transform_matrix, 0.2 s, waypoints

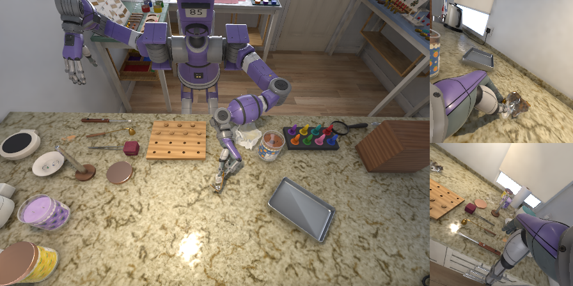R 297 -437 207, 0 0 -100, 99 -12 0, 96, tips 15 -12 123, 21 106 124, 4 106 125, -13 107 122. L 685 88 35, 71 -44 -55, -53 -85 0, 0, tips 13 -38 125, 17 -51 126, 6 -45 63, -10 -43 55. Base. Camera 1003 16 694, -57 6 -82, 5 100 4
right matrix: 0.122 0.993 0.004 0.297 0.993 -0.122 0.003 -0.437 0.004 0.004 -1.000 0.207; gripper: 0.096; thumb: 0.015 -0.012 0.123; index: 0.021 0.106 0.124; middle: 0.004 0.106 0.125; ring: -0.013 0.107 0.122
left matrix: 0.465 -0.525 0.712 0.685 -0.285 -0.851 -0.441 0.088 0.838 0.002 -0.546 0.035; gripper: 0.000; thumb: 0.013 -0.038 0.125; index: 0.017 -0.051 0.126; middle: 0.006 -0.045 0.063; ring: -0.010 -0.043 0.055
base: 0.000 0.000 0.000

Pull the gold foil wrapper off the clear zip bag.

right matrix: 0.108 0.994 0.000 0.297 0.994 -0.108 0.003 -0.437 0.003 0.000 -1.000 0.207
left matrix: 0.584 -0.594 0.552 0.688 -0.433 -0.804 -0.407 0.092 0.686 -0.001 -0.727 0.036; thumb: 0.016 -0.054 0.120; index: 0.019 -0.038 0.121; ring: -0.010 -0.042 0.056
